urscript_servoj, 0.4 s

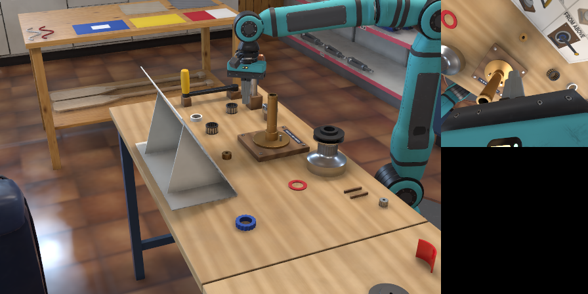R joints 6 -7 104 6 81 106, 592 -35 993, 4 10 -99, 92 -40 0, 0. Camera 884 1492 1648, -12 -88 -47, -99 15 -2
servoj([0.1090, -0.1209, 1.8089, 0.1066, 1.4209, 1.8537])
rq_move(255)

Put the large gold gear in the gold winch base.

servoj([0.0497, -0.0463, 1.8497, 0.1040, 1.2957, 1.9667])
rq_move(162)
